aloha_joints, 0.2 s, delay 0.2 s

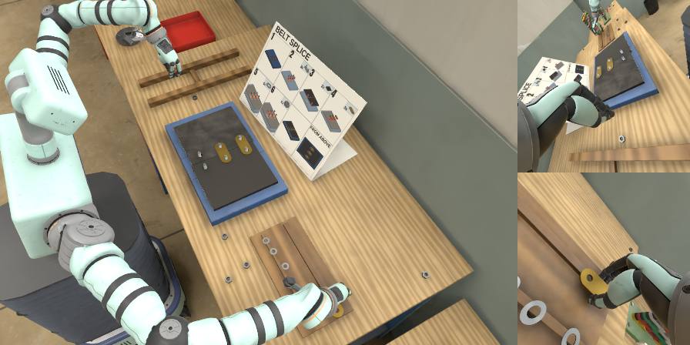R joints 71 94 -72 74 122 -46 2, 584 -545 873, 0 0 -100, 100 5 0, 31, tips 13 17 105, 17 60 106, 4 60 106. L joints 72 95 -42 112 144 -79 -7, 470 270 1004, -1 1 -100, -42 91 1, 0, tips 11 -40 102, 18 -37 104, 3 -41 105. Torso joints 159. Base. Camera 290 -717 1887, 25 50 -83, 90 -44 0
[1.264, 1.667, -0.730, 1.953, 2.516, -1.370, -0.114, 0.00, 0.011, -0.040, 0.102, 0.018, -0.037, 0.104, 0.003, -0.041, 0.105, 1.244, 1.645, -1.252, 1.298, 2.136, -0.797, 0.032, 0.38, 0.013, 0.017, 0.105, 0.017, 0.060, 0.106, 0.004, 0.060, 0.106, 0.159, 0.000, 0.000, 0.000]

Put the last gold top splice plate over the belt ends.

[1.263, 1.667, -0.730, 1.953, 2.516, -1.370, -0.115, 0.00, 0.014, -0.047, 0.099, 0.017, -0.033, 0.102, 0.004, -0.037, 0.103, 1.244, 1.645, -1.252, 1.299, 2.136, -0.797, 0.032, 0.18, 0.014, 0.031, 0.101, 0.017, 0.053, 0.104, 0.004, 0.057, 0.104, 0.159, 0.000, 0.000, 0.000]
